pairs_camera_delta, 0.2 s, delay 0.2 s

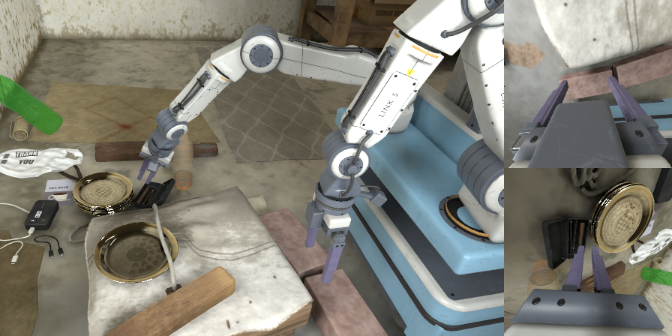R -315 29 1201, -46 58 67, -87 -45 -20, 14. L 129 176 795, -9 82 57, -23 -58 78, 80. Camera 825, 9 -81 -57

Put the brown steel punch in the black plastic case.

R: position x=+6 y=-57 z=-62 rotation rx=+0.0 ry=+0.2 rz=-0.2 | L: position x=+0 y=+0 z=+0
